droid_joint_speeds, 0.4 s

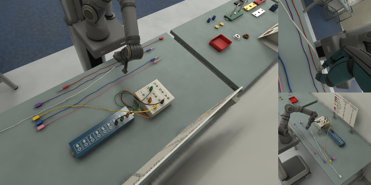R joints -30 34 -44 101 15 94 136, 361 -27 111, -7 28 -96, -96 -29 -1, 3, tips 12 29 104, 13 51 105, 6 38 53. Torso joints 579. Base. Camera 804 -329 747, -33 36 -87, 62 78 10

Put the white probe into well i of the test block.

[-0.34, -0.15, -0.09, 0.00, -0.40, -0.22, 0.16, 1.00, 0.000, 0.000, 0.000, 0.000, 0.000, 0.000, 0.000, 0.000, 0.000, 0.000, 0.000, 0.000, 0.000]
